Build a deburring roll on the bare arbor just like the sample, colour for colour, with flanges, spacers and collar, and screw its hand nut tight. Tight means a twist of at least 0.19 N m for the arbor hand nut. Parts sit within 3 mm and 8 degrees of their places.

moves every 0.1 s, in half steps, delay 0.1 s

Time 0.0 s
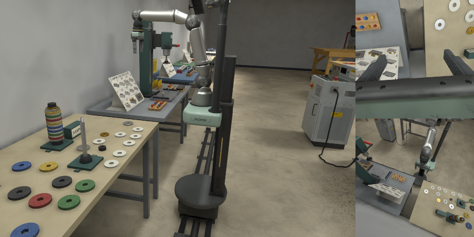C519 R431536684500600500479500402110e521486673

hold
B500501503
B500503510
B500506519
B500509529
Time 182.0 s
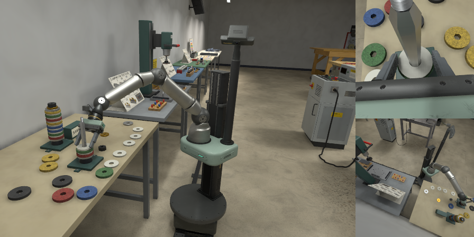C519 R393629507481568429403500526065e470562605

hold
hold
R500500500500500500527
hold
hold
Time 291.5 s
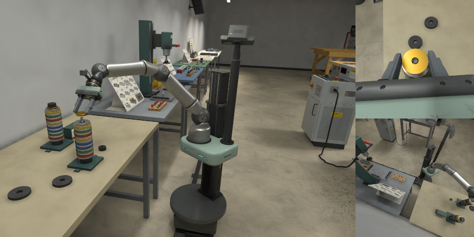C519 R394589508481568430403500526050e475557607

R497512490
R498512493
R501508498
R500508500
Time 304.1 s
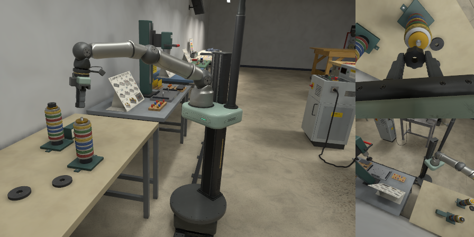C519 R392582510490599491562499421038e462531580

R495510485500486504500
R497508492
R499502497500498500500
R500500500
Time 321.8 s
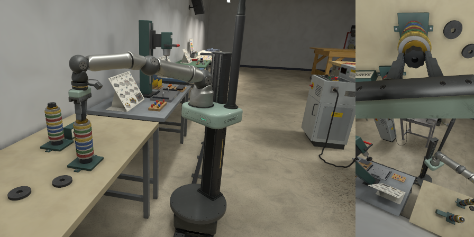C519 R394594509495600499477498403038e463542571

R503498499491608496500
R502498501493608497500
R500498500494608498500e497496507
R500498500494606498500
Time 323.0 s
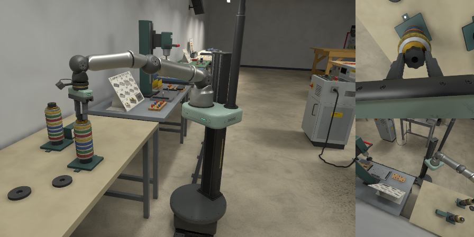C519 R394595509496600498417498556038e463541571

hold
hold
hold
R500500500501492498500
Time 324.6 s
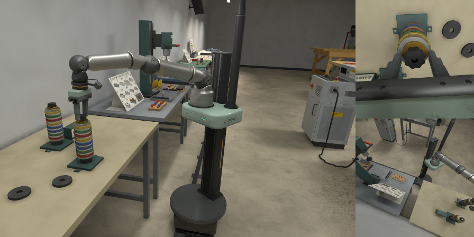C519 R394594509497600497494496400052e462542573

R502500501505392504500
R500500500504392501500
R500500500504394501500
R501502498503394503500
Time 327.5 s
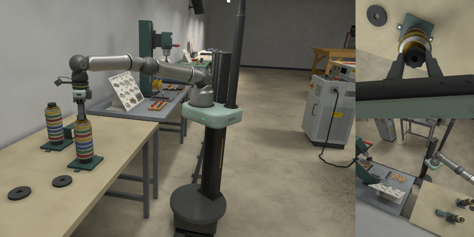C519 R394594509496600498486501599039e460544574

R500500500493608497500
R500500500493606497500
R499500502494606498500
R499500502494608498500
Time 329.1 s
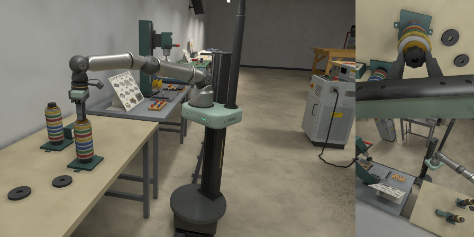C519 R394595509496600498497498400038e462542572

R503498499493608497500
R503498499493606497500
R503498499493606497500
R502498501493608497500
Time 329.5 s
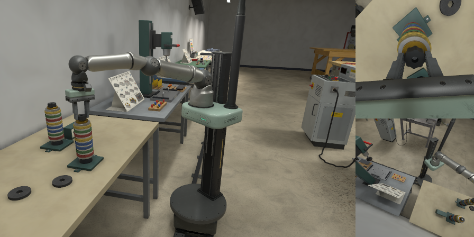C519 R394595509497600499425497434039e463543570

R500498500494608500500e496488511
R500498500496606499500
R500498500494606498500
R500498500494600498500
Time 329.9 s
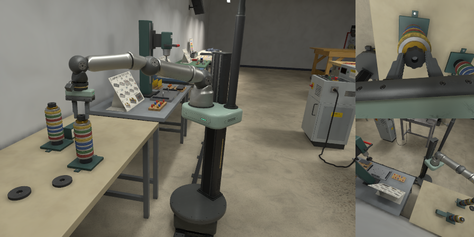C519 R394595509497600498401497511039e463543571

R500498500498562499500
hold
R500498500498504499500
hold
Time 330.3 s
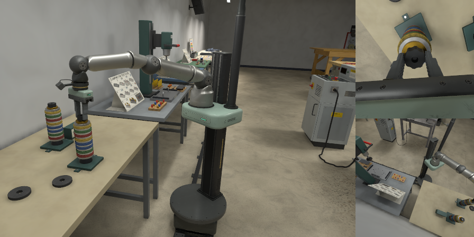C519 R394595509496600498417498556038e463541571

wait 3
R500496500
hold
hold
R500496500500500500514
hold
hold
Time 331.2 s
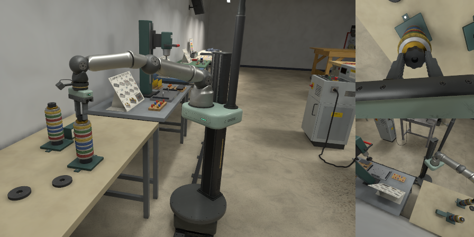C519 R394595509496600498418498557043e463541571

hold
R501502498500476500500
R502500501502434501500
R500500500504406501500
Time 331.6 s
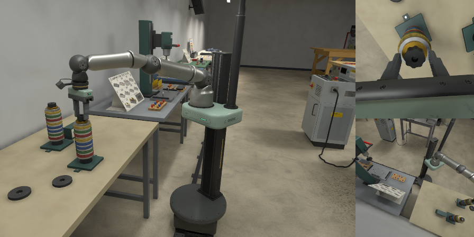C519 R394594509496600497414498550052e463541571

R500500500503396503500
R500502500503396503500
R499498502503398503500
R500502500506398502500
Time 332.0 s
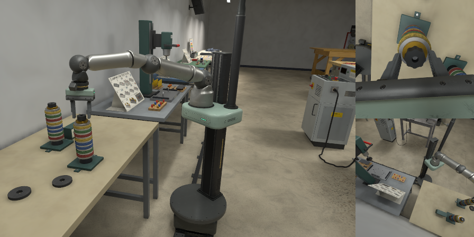C519 R394594509496600497403496476052e463541572

R500502500506396502500
R500500500503396503500
R500498500503398503500
R502498501504398501500
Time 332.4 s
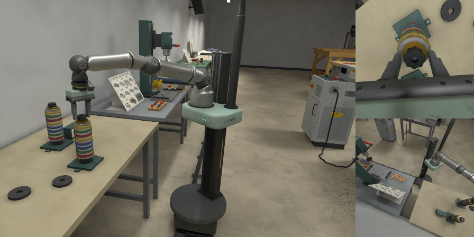C519 R394595509496600497449496414052e463542572

R501502498504396501500
R499500502503398503500e491500507
R499500502503398503500
R500500500503396503500
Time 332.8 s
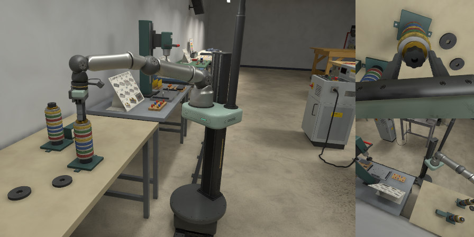C519 R394595509497600497525498403052e462542573

R501500498503396503500
R500500500505398504500
R500500500505398504500
R501500498504398501500
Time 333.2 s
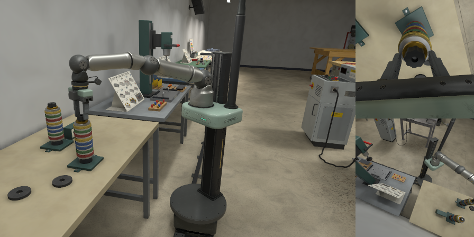C519 R394595509496600497587502451052e461542573

R499500502504398501500
R500502500503396503500
R500498500503396503500
R500498500503398503500
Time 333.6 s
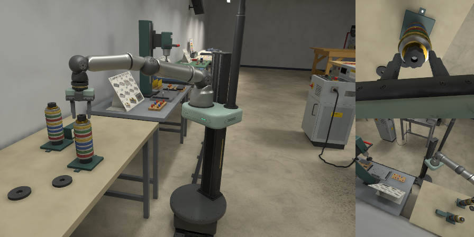C519 R394595509497600497596504528052e461543573

R501502498503398503500
R499500502503398503500
R500500500505396504500
R500500500503420503500
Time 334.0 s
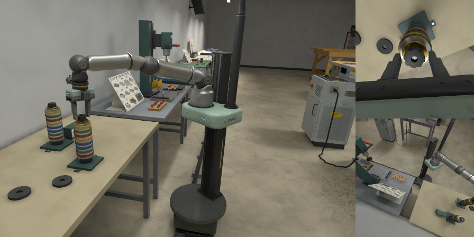C519 R394595509497600497547504588052e461543573

R500500500502464501500e497508501
R500500500500492500500
hold
hold
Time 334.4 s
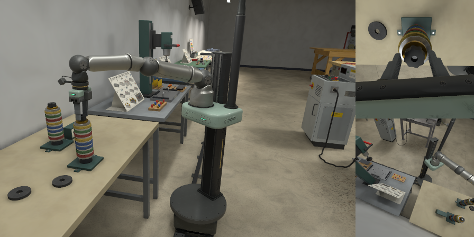C519 R394595509497600497512503599052e460544574

hold
hold
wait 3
R500502500500500500460
R500502500500500500460
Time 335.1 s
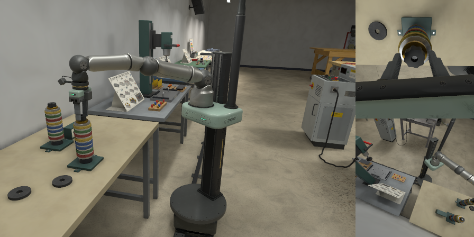C519 R394595509497600497513503599052e460544574

R500500500500500500460
hold
R500500500500524500500
R500500500499568497500
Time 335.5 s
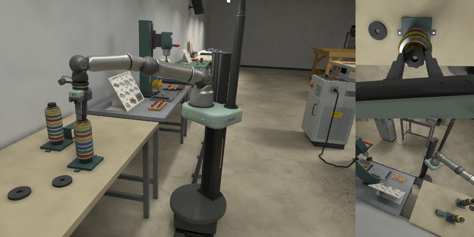C519 R394595509496600497515503599038e460544574

R500500500497598497500
R500500500495606496500
R499500502494606498500
R499500502494606498500
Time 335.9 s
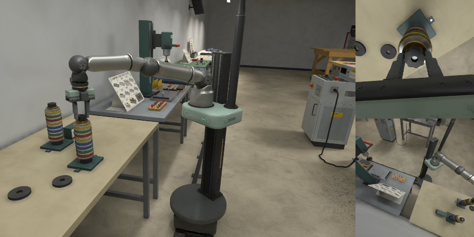C519 R394595509497600498577504563039e461544572

R499500502494608498500
R501500503497606497500
R501500503497606497500
R501500503497608497500
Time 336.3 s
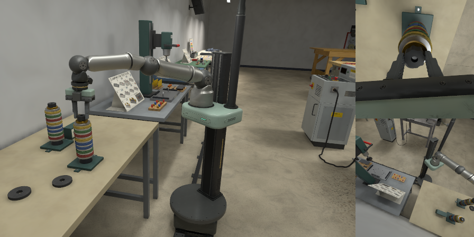C519 R394595509496600497599503486038e461543573

R501500503495606496500e495502502
R501500503495606496500
R502500501495608496500
R504500501496608494500
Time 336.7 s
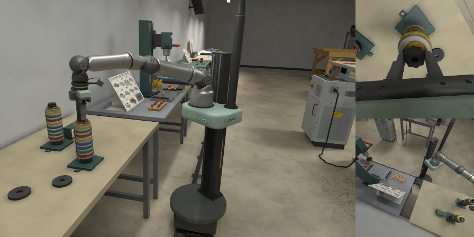C519 R394595509495600498557501418038e462542573

R504500501493606495500
R502500501493606495500
R502500501493606495500
R503500499493606497500
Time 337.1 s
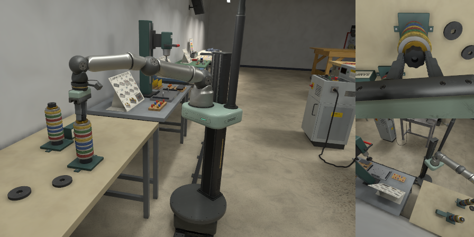C519 R394595509496600499479498402038e463543571

R503500499491606496500
R503500499493606497500
R503500499494608498500
R503500499494606498500
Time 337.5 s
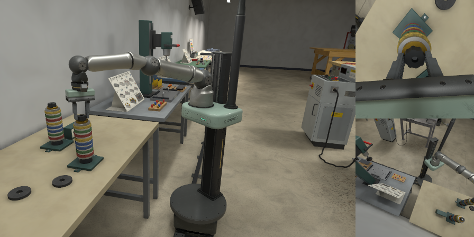C519 R394595509497600498414496449039e463543571

R503500499494600498500
R501498498496588499500e500496506
R501498498496574499500
R500498500496562499500
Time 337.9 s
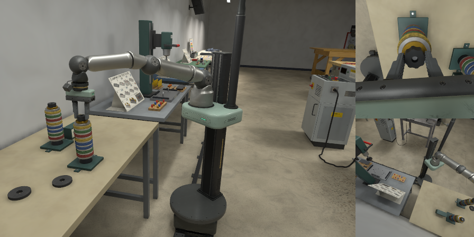C519 R394595509497600498402497518039e463542571

R500498500498554499500
R502500501498548499500
R501500498498534499500
R501500498500516500500
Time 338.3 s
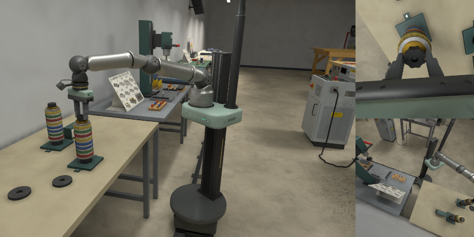C519 R394595509497600497415499553040e463541571

hold
hold
R500500500499502502536
hold
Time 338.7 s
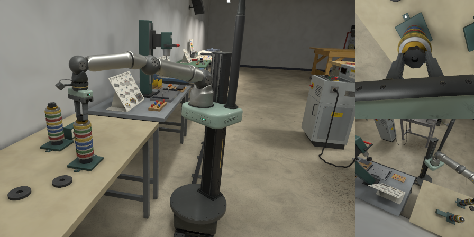C519 R394595509497600497417499556042e463542571

hold
hold
R500490500
R502476501
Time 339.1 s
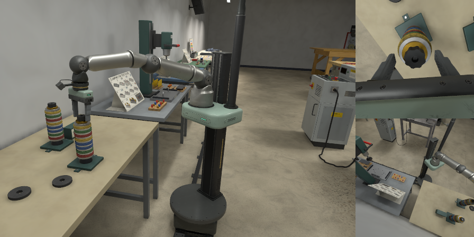C519 R394595509496600497417499556075e463540572

R507460505501498498500
R513446511503494497500
R523448518503488497500
R533464526503484497500
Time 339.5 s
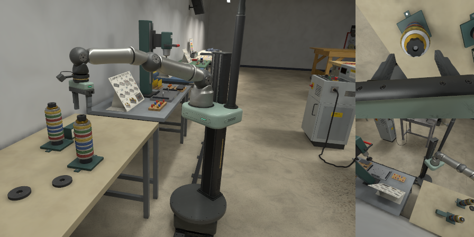C519 R396585511498600498415499553075e464538571

R538476534503484497500
R543480534501482496500e512422556
R558482544501476498500e519410572
R572484558500470500500
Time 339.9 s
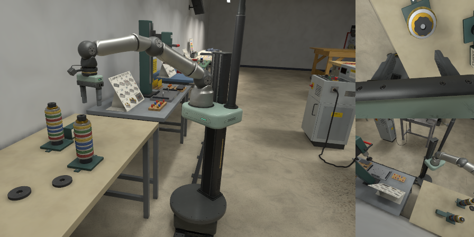C519 R405580518500600500409500541075e467520582

R581488563500466500500
R577494562501466498500
R566498551501472498500
R551498539501478498500e529462541
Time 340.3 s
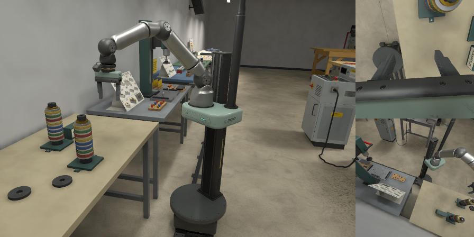C519 R422578532499600500401499517075e476499599

R528498522501488498500
R508500507
hold
hold
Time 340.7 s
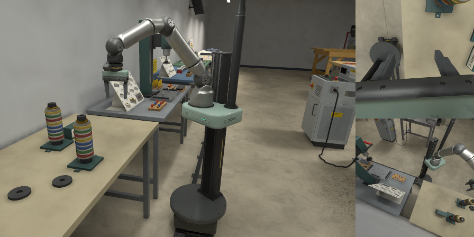C519 R427578536500600500400500510075e480493605

hold
hold
hold
hold
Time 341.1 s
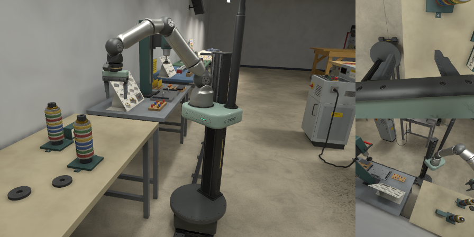C519 R427578536500600500400500510075e480493605

hold
hold
hold
hold
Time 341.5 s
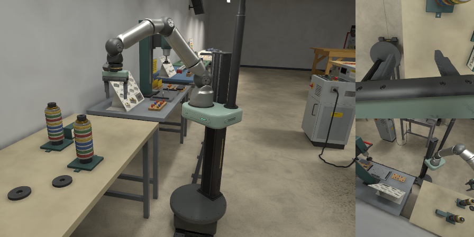C519 R427578536500600500400500510075e480493605

done
